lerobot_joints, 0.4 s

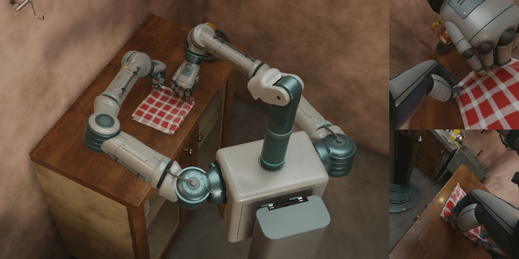R joints 81 -3 111 38 -34 -121 -53, 555 86 928, 3 3 -100, -73 68 0, 0, tips 16 41 122, 21 57 122, 4 52 125, -13 49 120, -28 65 107. L joints 109 48 62 85 -54 -49 -3, 636 171 928, 0 0 -100, -73 68 0, 0, tips 16 -42 122, 21 -56 121, 4 -53 123, -13 -48 119, -28 -50 106. Torso joints 777. Camera -656 421 2358, 59 -18 -79, -27 -96 1
{"right_j1.pos": 81.1, "right_j2.pos": -2.7, "right_j3.pos": 111.2, "right_j4.pos": 38.4, "right_j5.pos": -33.7, "right_j6.pos": -121.3, "right_j7.pos": -53.1, "right_grip.pos": 0, "right_thumb_x.pos": 15.6, "right_thumb_y.pos": 41.4, "right_thumb_z.pos": 122.4, "right_index_x.pos": 20.5, "right_index_y.pos": 57.4, "right_index_z.pos": 121.7, "right_middle_x.pos": 4.3, "right_middle_y.pos": 52.1, "right_middle_z.pos": 124.6, "right_ring_x.pos": -12.6, "right_ring_y.pos": 48.7, "right_ring_z.pos": 120.0, "right_little_x.pos": -27.9, "right_little_y.pos": 65.1, "right_little_z.pos": 107.5, "left_j1.pos": 108.6, "left_j2.pos": 48.4, "left_j3.pos": 62.4, "left_j4.pos": 85.2, "left_j5.pos": -54.1, "left_j6.pos": -48.7, "left_j7.pos": -3.1, "left_grip.pos": 0, "left_thumb_x.pos": 16.0, "left_thumb_y.pos": -41.6, "left_thumb_z.pos": 122.1, "left_index_x.pos": 20.8, "left_index_y.pos": -56.3, "left_index_z.pos": 121.4, "left_middle_x.pos": 4.3, "left_middle_y.pos": -53.4, "left_middle_z.pos": 123.4, "left_ring_x.pos": -12.6, "left_ring_y.pos": -47.7, "left_ring_z.pos": 119.4, "left_little_x.pos": -28.0, "left_little_y.pos": -49.9, "left_little_z.pos": 106.2, "t1.pos": 776.5}

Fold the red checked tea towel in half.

{"right_j1.pos": 80.4, "right_j2.pos": -0.7, "right_j3.pos": 111.9, "right_j4.pos": 39.8, "right_j5.pos": -34.9, "right_j6.pos": -119.5, "right_j7.pos": -56.0, "right_grip.pos": 0, "right_thumb_x.pos": 17.0, "right_thumb_y.pos": 61.2, "right_thumb_z.pos": 113.5, "right_index_x.pos": 20.1, "right_index_y.pos": 50.5, "right_index_z.pos": 119.8, "right_middle_x.pos": 4.9, "right_middle_y.pos": 42.7, "right_middle_z.pos": 120.1, "right_ring_x.pos": -12.5, "right_ring_y.pos": 48.3, "right_ring_z.pos": 119.9, "right_little_x.pos": -27.8, "right_little_y.pos": 64.3, "right_little_z.pos": 107.5, "left_j1.pos": 106.6, "left_j2.pos": 46.5, "left_j3.pos": 64.1, "left_j4.pos": 83.0, "left_j5.pos": -54.5, "left_j6.pos": -49.0, "left_j7.pos": -2.7, "left_grip.pos": 0, "left_thumb_x.pos": 17.7, "left_thumb_y.pos": -60.9, "left_thumb_z.pos": 112.8, "left_index_x.pos": 20.1, "left_index_y.pos": -44.6, "left_index_z.pos": 117.3, "left_middle_x.pos": 4.7, "left_middle_y.pos": -47.6, "left_middle_z.pos": 120.6, "left_ring_x.pos": -12.6, "left_ring_y.pos": -48.0, "left_ring_z.pos": 119.4, "left_little_x.pos": -28.0, "left_little_y.pos": -49.8, "left_little_z.pos": 106.5, "t1.pos": 776.7}
